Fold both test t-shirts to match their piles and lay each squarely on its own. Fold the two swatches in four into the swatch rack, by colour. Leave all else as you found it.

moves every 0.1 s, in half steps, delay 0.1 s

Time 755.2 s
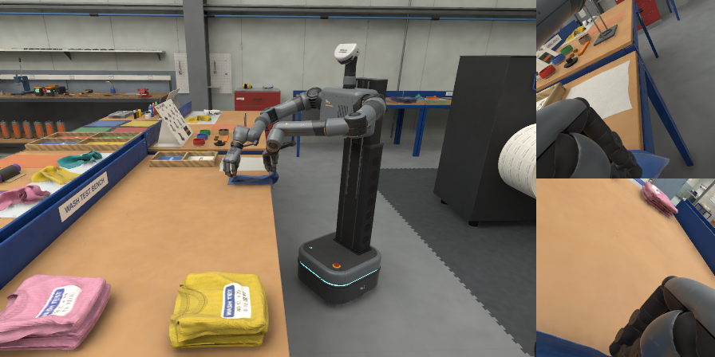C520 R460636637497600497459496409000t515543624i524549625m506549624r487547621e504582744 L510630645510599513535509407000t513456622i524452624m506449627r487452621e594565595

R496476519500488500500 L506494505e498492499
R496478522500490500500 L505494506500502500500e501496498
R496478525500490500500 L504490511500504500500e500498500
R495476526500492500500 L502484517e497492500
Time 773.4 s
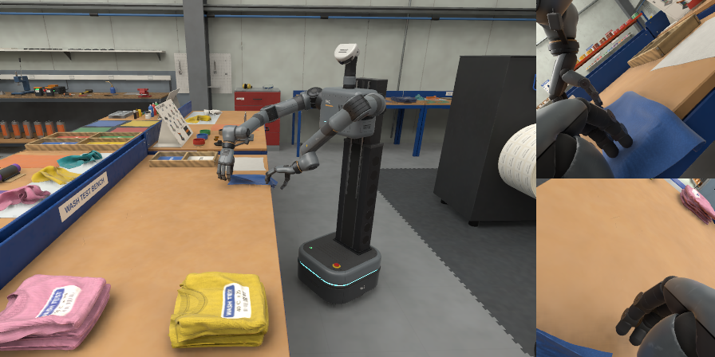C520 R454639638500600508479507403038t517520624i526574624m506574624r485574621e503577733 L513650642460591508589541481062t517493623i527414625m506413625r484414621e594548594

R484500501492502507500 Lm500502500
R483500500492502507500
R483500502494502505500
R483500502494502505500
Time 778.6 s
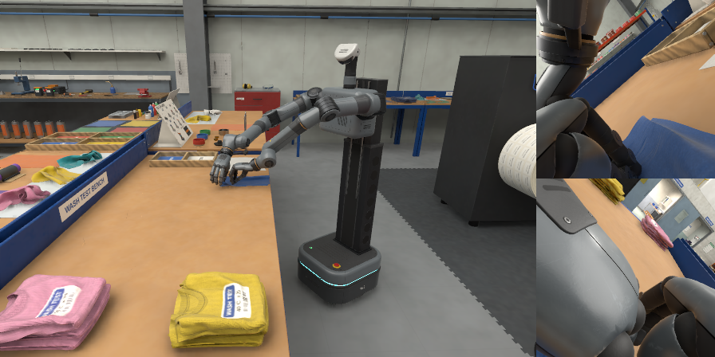C520 R445642628484597482476479405038t517520623i526574624m506574624r485574621e506584732 L462646640459591509589542481000t516454622i524449625m506450624r487452621e567554623

L501510498m500509495
hold
hold
R498502499
R497502498
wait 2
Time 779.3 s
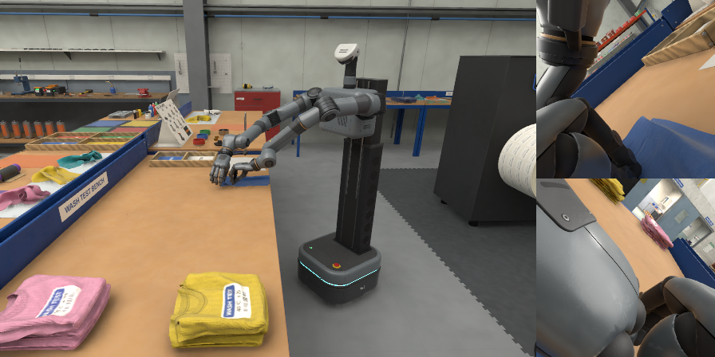C520 R445643628484597482476479405038t517520623i526574624m506574624r485574621e506584732 L462646640459591508589542481000t515454622i524449625m506449624r487452621e567554623

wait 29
R496498502
R492492504
R490488507
R490484507
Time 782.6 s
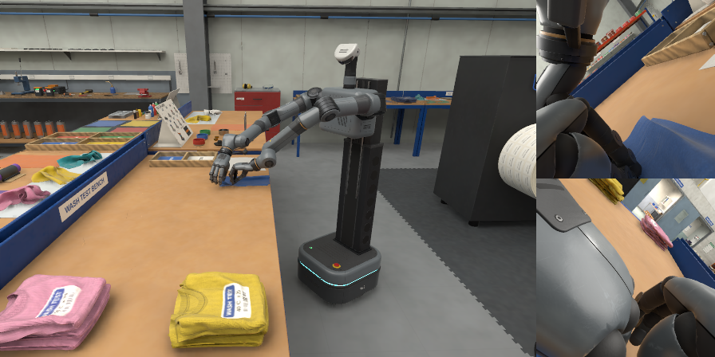C520 R445642629484597482477479405038t517520623i526574624m506574624r485574621e506584732 L462646640459591509589542481000t515454622i524449625m506449624r487452621e567554623

R488482509
R488482509
R487482510e493484510
R488482509
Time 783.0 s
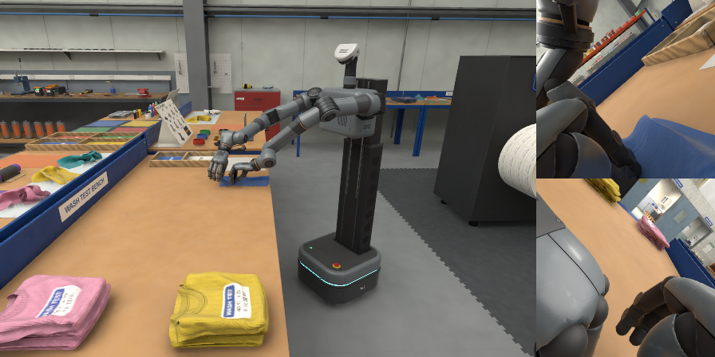C520 R443638631484597482476479405038t517519624i526574624m506574624r485574621e505582734 L462646640459591509589542481000t515454622i524449625m506449624r487452621e567554623

R488482509
R487482510t499501500
R486482509 Lm500510495
R488482509t498502500 Lt506474486
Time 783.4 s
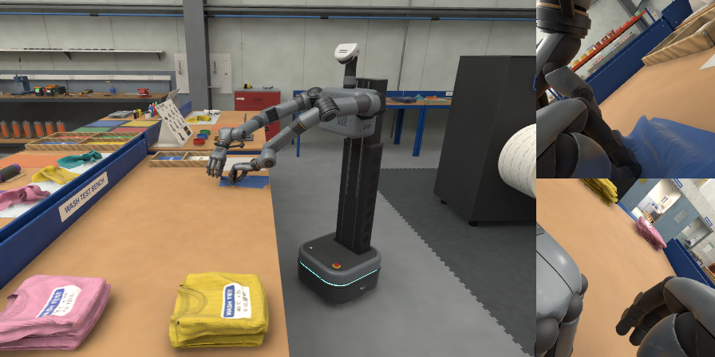C520 R440634633484597482477479405039t518518624i526574624m506574624r485574621e504580736 L462646640459591508589542481000t515454622i524449625m506449624r487452621e567554623

R488482509
R490486507t496504499
R490490503
Rt496504499
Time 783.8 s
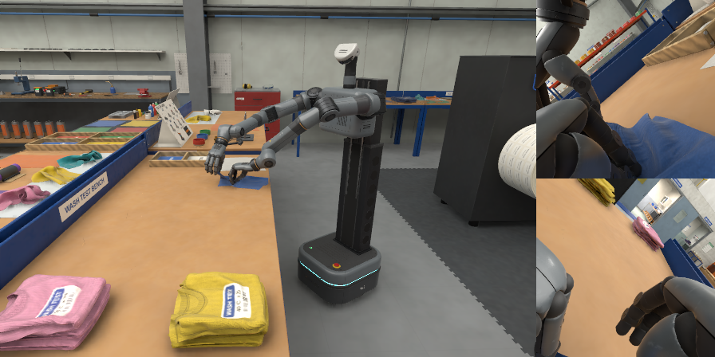C520 R439631635484597482476479405039t518519624i526574624m506574624r485574621e503578737 L462646640459591508589542481000t515454622i524449625m506449624r487452621e567554623

hold
hold
hold
hold
